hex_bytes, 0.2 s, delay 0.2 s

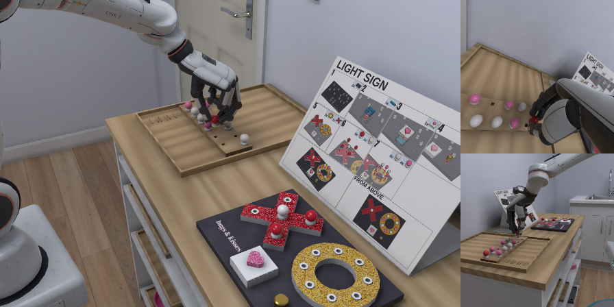R -38 556 1041, 0 100 0, 100 0 7, 13, tips 22 47 176, 34 81 178, 9 83 178, -14 61 80, -32 59 72. Base. Camera 639, 0 54 84, 100 0 0

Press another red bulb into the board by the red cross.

76F83B7728017FD7F2FEF7F37F4800800800800800800800800800800800800800800800800
